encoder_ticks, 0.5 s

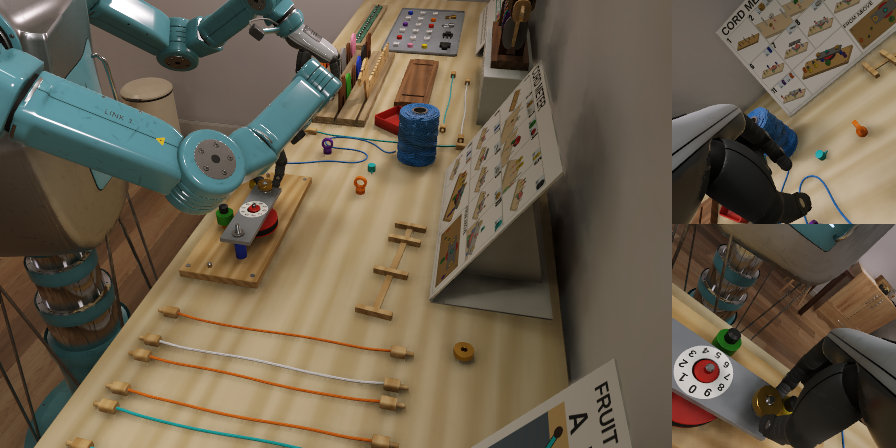R joints 60 5 -60 71 84 -100 -89, 402 10 84, 1 0 -100, -85 53 -1, 12, tips 14 27 124, 15 63 125, 7 45 62. L joints 46 30 -30 109 36 -89 22, 537 181 174, 0 0 -100, -95 30 0, 17, tips 15 -25 124, 15 -69 126, 7 -44 74. Torso joints 326. Base. Camera 376 -909 643, 14 79 -59, 98 -18 -1
2731,2105,1368,2859,3004,911,1033,12,14,27,124,15,63,125,7,45,62,2567,2386,1703,3284,2457,1035,2294,17,15,-25,124,15,-69,126,7,-44,74,326,0,0,2048

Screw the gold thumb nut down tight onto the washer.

2730,2107,1367,2863,3004,909,1036,22,15,20,124,15,72,125,7,45,64,2567,2385,1703,3284,2456,1035,2294,16,16,-25,124,15,-69,126,7,-44,74,326,0,0,2048
